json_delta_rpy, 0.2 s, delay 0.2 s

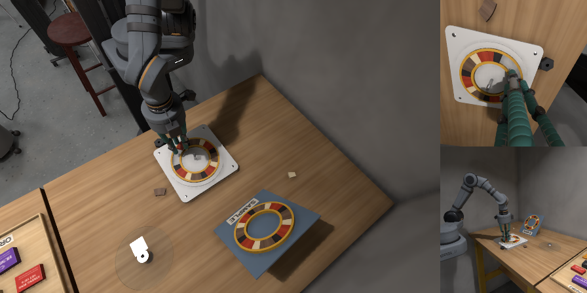R 449 -69 54, 10 3 -99, -58 -81 -8, 26. Base. Camera 785 -159 681, -37 28 -89, 57 82 2

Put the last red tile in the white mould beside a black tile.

{"arm": {"position": {"x": 0.3, "y": -1.1, "z": -0.9}, "grip": 0.17}}
